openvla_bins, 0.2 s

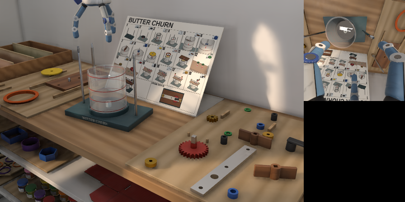R -167 -215 1068, 1 92 39, -51 -33 80, 130, tips 0 -73 147, 63 36 147, -63 36 147. Base. Camera 475, -1 -92 -39

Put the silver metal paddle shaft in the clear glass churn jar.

118 116 155 128 128 128 201 128 132 128 123 126 128 133 125 128 128 128 128
